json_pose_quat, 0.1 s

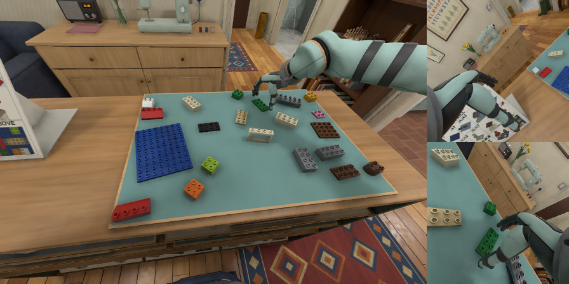R 669 -258 35, 0 0 -100, 95 31 0, 74, tips 13 -4 104, 18 83 105, 3 83 105. L 504 277 332, 0 0 -100, -100 0 0, 81, tips 13 10 103, 18 -89 104, 3 -90 105. Base. Head -9 32. Camera 253 -13 343, 62 -13 -77, -14 -99 5
{"right": {"position": [0.669, -0.258, 0.035], "rotation": [0.001, 0.588, 0.809, -0.002], "gripper": 0.074, "thumb": [0.013, -0.004, 0.104], "index": [0.018, 0.083, 0.105], "middle": [0.003, 0.083, 0.105]}, "left": {"position": [0.504, 0.277, 0.332], "rotation": [0.001, 0.707, -0.707, 0.000], "gripper": 0.081, "thumb": [0.013, 0.010, 0.103], "index": [0.018, -0.089, 0.104], "middle": [0.003, -0.090, 0.105]}, "base": [0.000, 0.000, 0.000], "head": [-0.149, 0.551]}

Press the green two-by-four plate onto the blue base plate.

{"right": {"position": [0.670, -0.257, 0.026]}, "left": {"position": [0.503, 0.277, 0.332], "rotation": [0.001, 0.707, -0.707, -0.001]}}
